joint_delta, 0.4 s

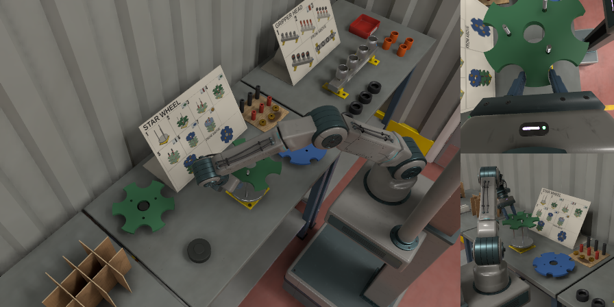R joints -52 49 -1 68 -19 91 146, 457 381 174, 0 -55 -83, -100 0 0, 49. Torso joints 558. Base. Camera -12 969 1308, 38 -47 -80, -76 -65 1

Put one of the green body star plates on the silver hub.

R506549513521490439530490 B500500500
